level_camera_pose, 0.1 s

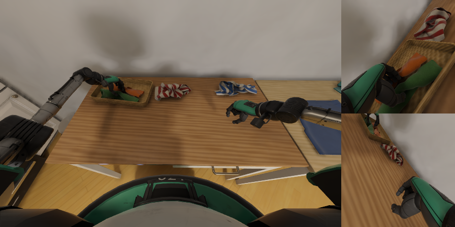R 293 458 300, -2 100 5, -46 -5 88, 13, tips 15 27 124, 15 67 125, 6 43 74, -10 40 66, -21 40 59. L -330 509 538, 2 100 4, -49 5 -87, 38, tips 15 -20 125, 21 -73 125, 4 -73 125, -12 -73 121, -27 -76 109. Base. Head 0 52. Camera 1381, 0 81 58, 100 0 0
R573615325498600505454495588013t500500500i500500500m500500500r500500500l500500500 L418627384502600504451505413038t500500500i500500500m500500500r500500500l500500500 B500500500 E500500

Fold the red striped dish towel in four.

L418622385503600504451505413038t500501500i500500501
